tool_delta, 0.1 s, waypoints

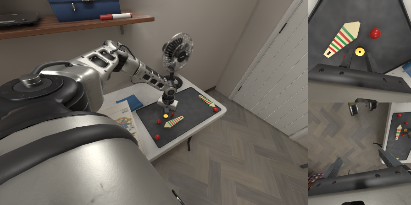R 338 129 57, 0 100 0, -66 0 75, 110. L 77 554 434, 0 100 0, -92 -1 40, 38. Base. Head 49 46. Camera 1330, 0 72 70, 100 0 0

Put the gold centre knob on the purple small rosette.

R500500500 L500500506500500499500 B499500500 E500500
